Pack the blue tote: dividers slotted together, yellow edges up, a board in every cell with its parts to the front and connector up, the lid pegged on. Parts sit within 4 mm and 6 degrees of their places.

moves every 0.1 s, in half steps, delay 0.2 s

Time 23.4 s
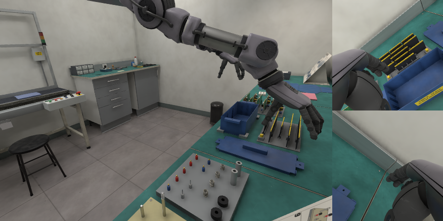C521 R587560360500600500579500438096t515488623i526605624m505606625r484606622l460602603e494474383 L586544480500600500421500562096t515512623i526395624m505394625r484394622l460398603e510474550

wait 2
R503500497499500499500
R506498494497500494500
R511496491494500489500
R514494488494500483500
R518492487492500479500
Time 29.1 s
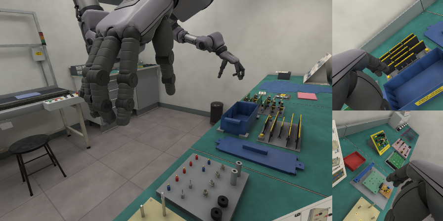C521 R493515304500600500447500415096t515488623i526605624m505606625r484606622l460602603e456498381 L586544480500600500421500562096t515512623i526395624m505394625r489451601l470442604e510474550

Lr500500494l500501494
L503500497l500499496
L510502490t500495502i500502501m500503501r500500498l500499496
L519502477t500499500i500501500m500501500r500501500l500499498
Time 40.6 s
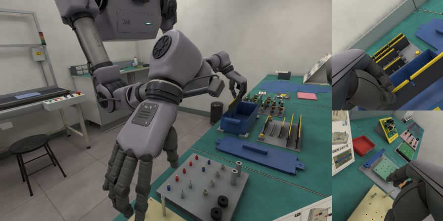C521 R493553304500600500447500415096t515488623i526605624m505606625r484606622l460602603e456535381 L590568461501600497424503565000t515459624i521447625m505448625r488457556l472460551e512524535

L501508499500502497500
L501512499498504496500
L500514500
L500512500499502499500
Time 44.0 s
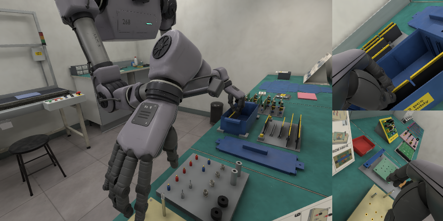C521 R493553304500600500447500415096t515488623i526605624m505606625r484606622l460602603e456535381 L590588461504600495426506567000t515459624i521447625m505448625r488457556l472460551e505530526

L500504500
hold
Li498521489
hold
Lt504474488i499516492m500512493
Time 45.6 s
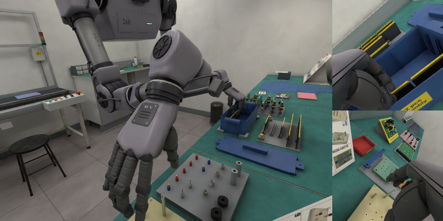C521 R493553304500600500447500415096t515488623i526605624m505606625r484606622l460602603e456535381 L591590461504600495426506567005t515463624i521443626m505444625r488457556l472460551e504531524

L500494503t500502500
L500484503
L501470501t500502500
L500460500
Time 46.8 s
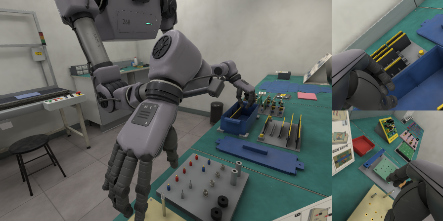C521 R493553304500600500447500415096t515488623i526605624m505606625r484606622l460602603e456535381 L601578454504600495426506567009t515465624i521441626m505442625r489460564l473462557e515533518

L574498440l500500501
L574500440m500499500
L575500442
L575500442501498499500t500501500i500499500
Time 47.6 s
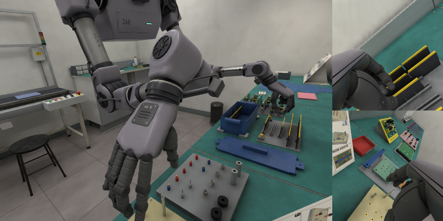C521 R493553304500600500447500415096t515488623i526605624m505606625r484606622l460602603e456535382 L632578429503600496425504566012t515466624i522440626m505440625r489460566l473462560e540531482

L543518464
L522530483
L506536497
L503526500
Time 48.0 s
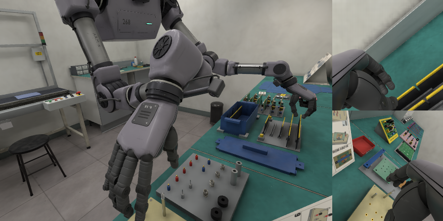C521 R493553304500600500447500415096t515488623i526605624m505606625r484606622l460602603e456535381 L645579418503600497426504567012t515467624i522440626m505440625r489460566l473462560e552520467

L501514501
hold
hold
hold
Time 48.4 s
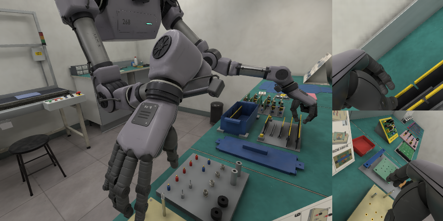C521 R493553304500600500447500415096t515488623i526605624m505606625r484606622l460602603e456535381 L646585418503600497425504567012t515467624i522440626m505440625r489460566l473462560e554518464

L500502500
L501506499
L501512499
L501516499
L500518500
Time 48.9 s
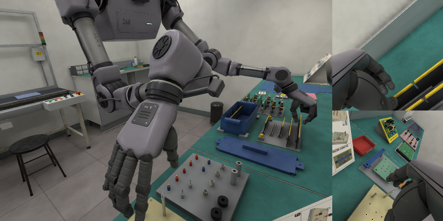C521 R493553304500600500447500415096t515488623i526605624m505606625r484606622l460602603e456535381 L646585418503600497425505566012t515467624i522440626m505440625r489460566l473462560e554518464

L500516500
L501512501
L503508500
hold
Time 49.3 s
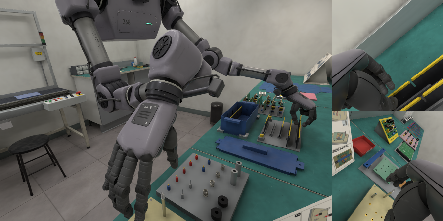C521 R493553304500600500447500415096t515488623i526605624m505606625r484606622l460602603e456535381 L646589418503600497425504566012t515467624i522440626m505440625r489460566l473462560e555517463

hold
hold
Lt500499500i500503500m500502500
Lt500495500i499506500m500505500
Li499506500m500505500
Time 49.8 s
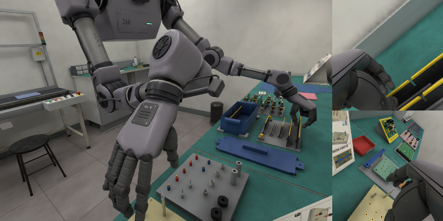C521 R493553304500600500447500415096t515488623i526605624m505606625r484606622l460602603e456535381 L646590418503600497425505566012t515467624i522440626m505440625r489460566l473462560e556516462

Li499507499m500505500
Lt500496500m500505500
Lt500498500m500505500
Lt501487496i499507498m500505497r500500499l500500499
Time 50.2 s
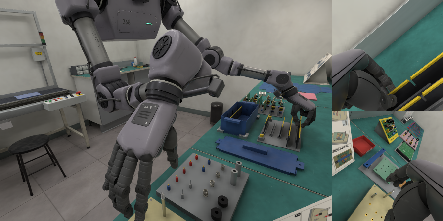C521 R493553304500600500447500415096t515488623i526605624m505606625r484606622l460602603e456535381 L646590418503600497425505566003t515463624i521446626m505445625r489460566l473462560e556516462

Lt503475488i499513494m500510493r500500497l500500497
Lt505465481i499518491m500514490
Lt505467482r500500497
Li498520491m500515491r500500497l500500498
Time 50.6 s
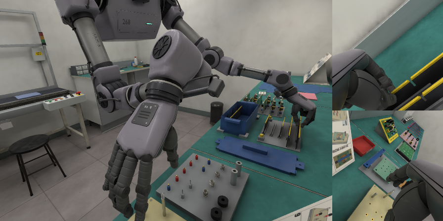C521 R493553304500600500447500415096t515488623i526605624m505606625r484606622l460602603e456535381 L646590418503600497425504566000t515461624i521447626m505448625r489460565l473462559e556516462

Ll500500498
Lr500500497l500500498
Lr500499497l500500498
L500496500
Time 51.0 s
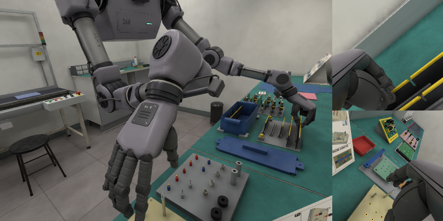C521 R493553304500600500447500415096t515488623i526605624m505606625r484606622l460602603e456535381 L646590417503600497425505566000t515459623i521447626m505448624r489460561l473462556e556516462

L500492500r500499498l500499498
L500484500
L500478500r500499498l500499498
L500472500
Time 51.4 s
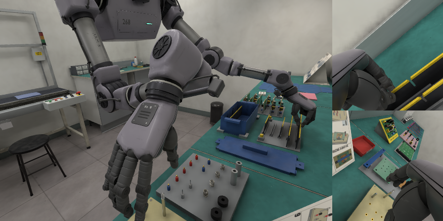C521 R493553304500600500447500415096t515488623i526605624m505606625r484606622l460602603e456535381 L646589417503600497425505566000t515459623i521447626m505448624r488459558l473462553e556516462

L500466500
L500454500i498520490r500499499l500499499
L503446500
L503440500
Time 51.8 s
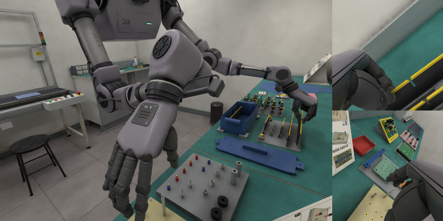C521 R493553304500600500447500415096t515488623i526605624m505606625r484606622l460602603e456535381 L646583417503600497425505566000t515459623i521447626m505448624r488458556l473461552e554518464

L499440501
L490446504
L483456512
L464472526
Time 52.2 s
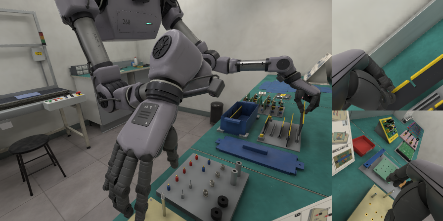C521 R493553304500600500447500415096t515488623i526605624m505606625r484606622l460602603e456535381 L646572418504600497425505566000t515459623i521448626m505448624r488457555l472460551e553520467

L446488542
L435502551
L430504552
L435502551
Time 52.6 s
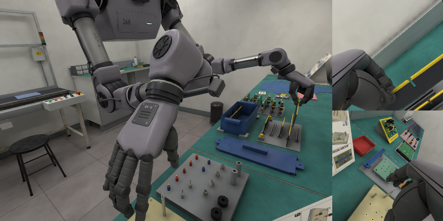C521 R493553304500600500447500415096t515488623i526605624m505606625r484606622l460602603e456535381 L640565422504600497425505566000t515459623i521448626m505448624r488457555l472460551e547526474

L435502551
L437504551
L436504552
L436504552
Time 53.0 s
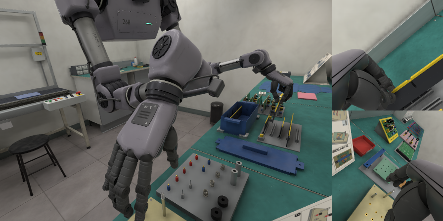C521 R493553304500600500447500415096t515488623i526605624m505606625r484606622l460602603e456535381 L626566433504600497425505566000t515459623i521448626m505448624r488457555l472460551e536532489

L436504552
L436502552
L435502551i498521490m500514492
L437502548
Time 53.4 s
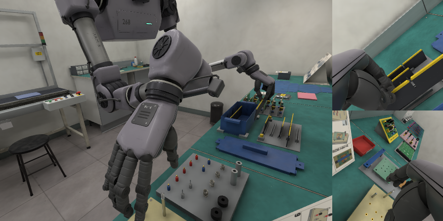C521 R493553304500600500447500415096t515488623i526605624m505606625r484606622l460602603e456535381 L613566444504600497425505566000t515459623i521448626m505448624r488457555l472460551e526534505

L442502544
L455500535
L472500520
L487500507
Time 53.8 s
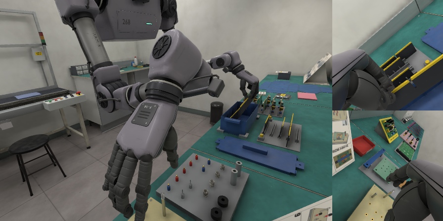C521 R493553304500600500447500415096t515488623i526605624m505606625r484606622l460602603e456535381 L600566454504600497425505566000t515459623i521448626m505448624r488457555l472460551e517530522

L496500502
hold
hold
L500504500499500501500
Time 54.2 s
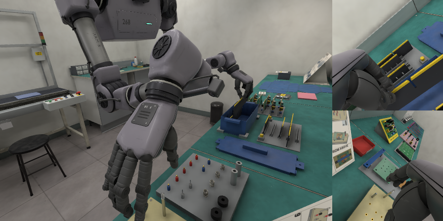C521 R493553304500600500447500415096t515488623i526605624m505606625r484606622l460602603e456535381 L596566456504600497425505566000t515459623i521448626m505448624r488457555l472460551e515528527

L500506500497500500500
L500508503493500499500
L499510504491498497500
L500514506491498497500
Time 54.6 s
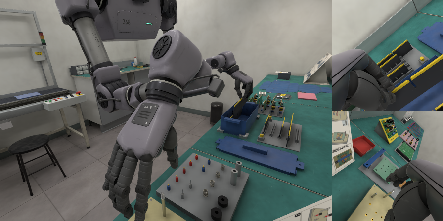C521 R493553304500600500447500415096t515488623i526605624m505606625r484606622l460602603e456535381 L596567456503600496425505566000t515459623i521448626m505448624r488457555l472460551e515528528

L501514501
L503514500
L501514499499500499500
L500512500
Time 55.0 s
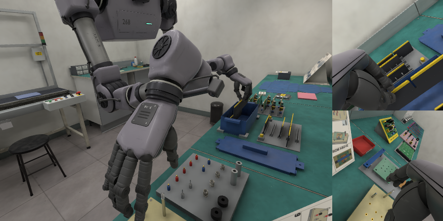C521 R493553304500600500447500415096t515488623i526605624m505606625r484606622l460602603e456535381 L596570457505599491425510565000t515459623i521448626m505448624r488457555l472460551e514527530

L499508501
hold
hold
Lt506468483i498522489m500513493
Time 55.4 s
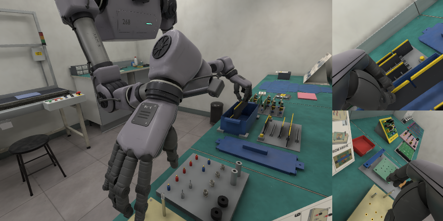C521 R493553304500600500447500415096t515488623i526605624m505606625r484606622l460602603e456535381 L596572457505599490425510565000t515459623i521448626m505448624r488457555l472460551e513528529

hold
hold
L500502500
L500506500
L499512499
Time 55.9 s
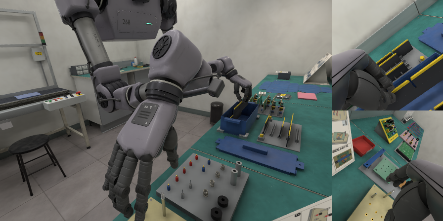C521 R493553304500600500447500415096t515488623i526605624m505606625r484606622l460602603e456535381 L596572457505599490425510565000t515459623i521448626m505448625r488457555l472460551e512528529

L499516499
L500518500
L500518500
L500524500
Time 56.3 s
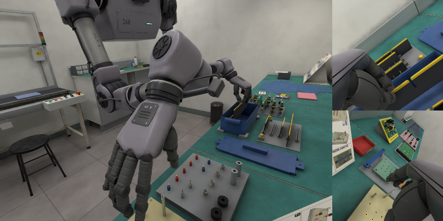C521 R493553304500600500447500415096t515488623i526605624m505606625r484606622l460602603e456535381 L596574457505599490425510565000t515459623i521448626m505448625r488457555l472460551e511528528

L499528499
L500530500
L500530500
L500530500
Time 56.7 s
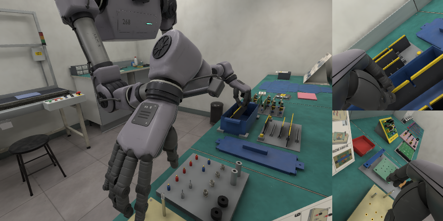C521 R493553304500600500447500415096t515488623i526605624m505606625r484606622l460602603e456535381 L596579457505599490425510565000t515459623i521448626m505448625r488457555l472460551e510530526

L500530500
L500528500
L500526500
L500520500
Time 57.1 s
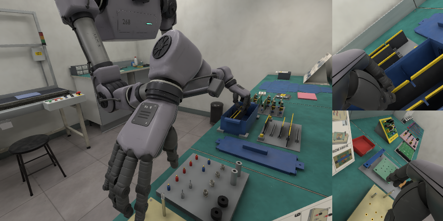C521 R493553304500600500447500415096t515488623i526605624m505606625r484606622l460602603e456535381 L596585457505599490425510565000t515459623i521448626m505448625r488457555l472460551e509532523

L500514500
L500508500
hold
hold
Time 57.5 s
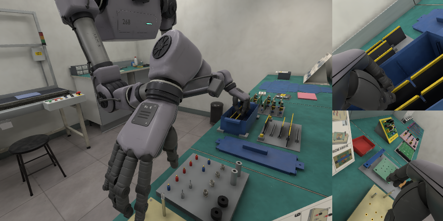C521 R493553304500600500447500415096t515488623i526605624m505606625r484606622l460602603e456535381 L596590457505599490425510565000t515459623i521448626m505448625r488457555l472460551e508533521

hold
L500500500500502500500t503483493i499512495m500507497
Lt499500500i500501500m500501500
Lt500501500i500499500m500499500
hold
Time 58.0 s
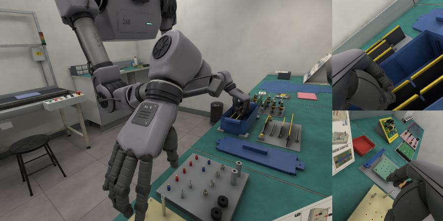C521 R493553304500600500447500415096t515488623i526605624m505606625r484606622l460602603e456535381 L596590457505599490426510566000t515460624i521447626m505448625r488457555l472460551e508533521

Lt500500499i500499499m500499499
Li500499500m500499500
Lt500503500i500496500m500495500
Lt500504500i500496500m500496500
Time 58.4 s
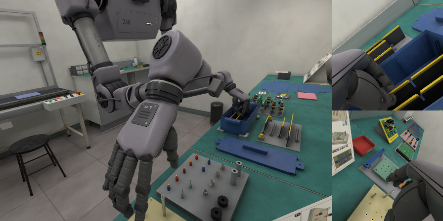C521 R493553304500600500447500415096t515488623i526605624m505606625r484606622l460602603e456535381 L596590457505599490426510566002t515462624i521445626m505446625r488457555l472460551e508533521

Lt500503500r500500501
Lt500501500i500497499r500502505l500501504
Li500499500r500503506l501502505
Lt500500501m500499501r500503507l501502507
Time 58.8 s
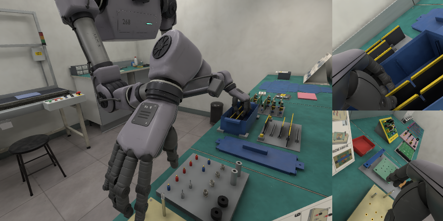C521 R493553304500600500447500415096t515488623i526605624m505606625r484606622l460602603e456535381 L596590457505599490426510566009t515465624i521442626m505442625r488457556l472460551e508533521

Lr500501506
Ll500500503
Ll500500502
L500494500r500500501
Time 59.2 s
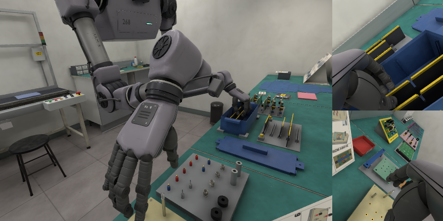C521 R493553304500600500447500415096t515488623i526605624m505606625r484606622l460602603e456535381 L596590457505599490426510566010t515466624i522441626m505441626r489460564l473463558e508533521

L500488500
L500476500
L501466499
L504458498
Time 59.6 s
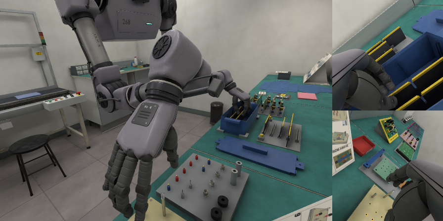C521 R493553304500600500447500415096t515488623i526605624m505606625r484606622l460602603e456535381 L596588457505599490426510566010t515465624i522441626m505441626r489460566l473463560e508532521

L506456497
L518462487
L540476469
L561488451503500500500
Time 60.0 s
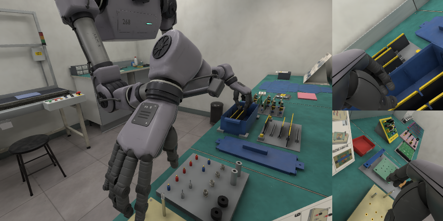C521 R493553304500600500447500415096t515488623i526605624m505606625r484606622l460602603e456535381 L597580456505599490426510566010t515465624i522441626m505441626r489460566l473463560e510531524

L570496445
L572498445504500501500
L577498443
L575496442503500500500t500501500i500499500m500499500
